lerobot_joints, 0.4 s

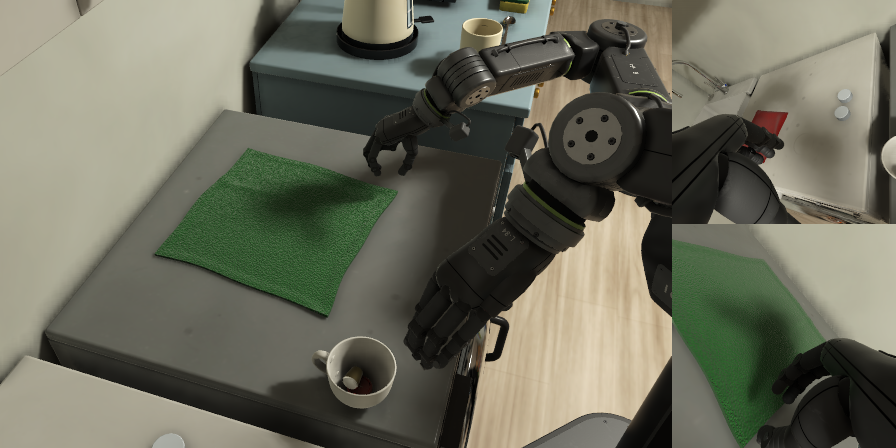R joints 97 133 -91 137 65 -64 39, 274 -508 910, 4 -3 -100, 86 -51 5, 28, tips 13 19 104, 20 60 105, 5 60 105, -8 33 56, -18 33 50. L joints 147 5 -114 92 -70 68 -101, 470 -66 1119, 0 0 -100, -100 0 0, 81, tips 13 10 103, 18 -89 104, 3 -90 105, -11 -90 102, -24 -88 86. Torso joints 616. Camera 733 207 1586, -32 -65 -69, -89 45 0
{"right_j1.pos": 96.7, "right_j2.pos": 132.8, "right_j3.pos": -91.2, "right_j4.pos": 137.0, "right_j5.pos": 65.1, "right_j6.pos": -63.5, "right_j7.pos": 39.4, "right_grip.pos": 35, "right_thumb_x.pos": 12.8, "right_thumb_y.pos": 19.1, "right_thumb_z.pos": 104.4, "right_index_x.pos": 19.7, "right_index_y.pos": 59.8, "right_index_z.pos": 105.3, "right_middle_x.pos": 5.3, "right_middle_y.pos": 59.7, "right_middle_z.pos": 105.3, "right_ring_x.pos": -8.4, "right_ring_y.pos": 33.5, "right_ring_z.pos": 55.6, "right_little_x.pos": -18.0, "right_little_y.pos": 32.7, "right_little_z.pos": 49.9, "left_j1.pos": 146.8, "left_j2.pos": 5.4, "left_j3.pos": -114.3, "left_j4.pos": 92.4, "left_j5.pos": -69.6, "left_j6.pos": 68.2, "left_j7.pos": -101.1, "left_grip.pos": 100, "left_thumb_x.pos": 12.7, "left_thumb_y.pos": 10.3, "left_thumb_z.pos": 103.3, "left_index_x.pos": 17.7, "left_index_y.pos": -89.0, "left_index_z.pos": 104.3, "left_middle_x.pos": 3.3, "left_middle_y.pos": -89.5, "left_middle_z.pos": 105.2, "left_ring_x.pos": -10.5, "left_ring_y.pos": -90.1, "left_ring_z.pos": 102.1, "left_little_x.pos": -23.7, "left_little_y.pos": -87.9, "left_little_z.pos": 85.7, "t1.pos": 615.7}

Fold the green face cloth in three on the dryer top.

{"right_j1.pos": 96.2, "right_j2.pos": 132.8, "right_j3.pos": -99.6, "right_j4.pos": 136.4, "right_j5.pos": 57.6, "right_j6.pos": -57.7, "right_j7.pos": 42.2, "right_grip.pos": 35, "right_thumb_x.pos": 12.9, "right_thumb_y.pos": 19.0, "right_thumb_z.pos": 104.4, "right_index_x.pos": 19.7, "right_index_y.pos": 59.9, "right_index_z.pos": 105.3, "right_middle_x.pos": 5.3, "right_middle_y.pos": 60.0, "right_middle_z.pos": 105.3, "right_ring_x.pos": -8.4, "right_ring_y.pos": 33.4, "right_ring_z.pos": 55.6, "right_little_x.pos": -17.8, "right_little_y.pos": 32.7, "right_little_z.pos": 50.0, "left_j1.pos": 146.8, "left_j2.pos": 5.4, "left_j3.pos": -114.3, "left_j4.pos": 92.4, "left_j5.pos": -69.6, "left_j6.pos": 68.2, "left_j7.pos": -101.1, "left_grip.pos": 100, "left_thumb_x.pos": 12.7, "left_thumb_y.pos": 10.3, "left_thumb_z.pos": 103.3, "left_index_x.pos": 17.7, "left_index_y.pos": -89.0, "left_index_z.pos": 104.3, "left_middle_x.pos": 3.3, "left_middle_y.pos": -89.5, "left_middle_z.pos": 105.2, "left_ring_x.pos": -10.5, "left_ring_y.pos": -90.1, "left_ring_z.pos": 102.1, "left_little_x.pos": -23.7, "left_little_y.pos": -87.9, "left_little_z.pos": 85.7, "t1.pos": 615.7}
